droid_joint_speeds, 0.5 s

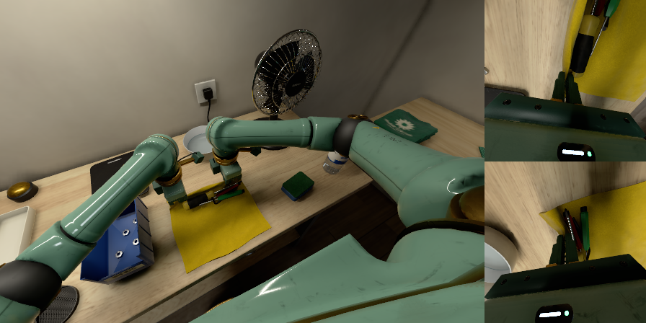R joints 65 33 -78 101 95 -106 9, 451 -135 51, 8 1 -100, -100 0 -8, 4. L joints 53 9 -62 89 89 -129 19, 451 18 51, 8 0 -100, -100 0 -8, 4. Torso joints 402. Base. Head -25 50. Camera 115 -33 555, 58 -27 -77, -42 -91 0

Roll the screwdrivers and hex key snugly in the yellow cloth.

[0.01, 0.09, -0.04, 0.27, -0.07, -0.04, 0.20, 1.00, -0.01, 0.07, -0.08, 0.28, 0.02, -0.10, 0.25, 1.00, 0.000, 0.000, 0.000, 0.000, 0.00, 0.00]
